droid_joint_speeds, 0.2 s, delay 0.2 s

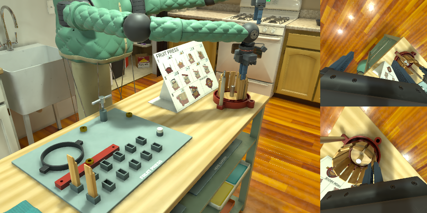R joints 91 10 -96 67 -87 85 -3, 925 102 158, 0 0 -100, 86 -51 0, 5. L joints 98 61 -82 91 93 -104 61, 810 492 363, 0 0 -100, 51 -86 0, 110. Torso joints 700. Base. Camera 1396 -1097 615, -57 69 -45, 77 63 0

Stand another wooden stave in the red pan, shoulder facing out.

[-0.02, 0.00, -0.01, 0.00, -0.01, -0.02, 0.00, 1.00, 0.00, 0.00, 0.00, 0.00, 0.00, 0.00, 0.00, 0.00, 0.000, 0.000, 0.000, 0.00]
